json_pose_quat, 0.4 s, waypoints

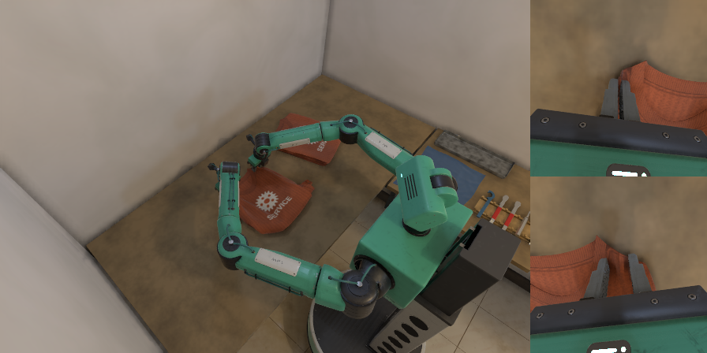R 788 -47 33, 26 0 -97, 1 -100 0, 27. L 788 151 30, 26 0 -97, 1 -100 0, 4. Base. Camera 28 641 1242, 45 -44 -78, -73 -69 -3
{"right": {"position": [0.788, -0.047, 0.033], "rotation": [0.001, -0.991, -0.007, -0.130], "gripper": 0.027}, "left": {"position": [0.788, 0.151, 0.030], "rotation": [0.002, -0.991, -0.004, -0.131], "gripper": 0.004}, "base": [0.000, 0.000, 0.000]}

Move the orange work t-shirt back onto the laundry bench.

{"right": {"position": [0.781, -0.052, 0.073], "rotation": [0.001, -0.992, -0.007, -0.129], "gripper": 0.040}, "left": {"gripper": 0.000}}
